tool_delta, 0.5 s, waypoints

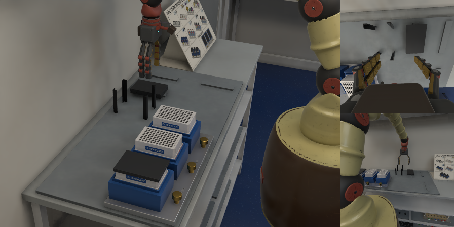R -50 724 1457, 1 100 -3, 33 2 94, 106. Base. Camera 1752, 2 53 85, 100 -3 0

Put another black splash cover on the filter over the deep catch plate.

R542580571498501500500 B500500500
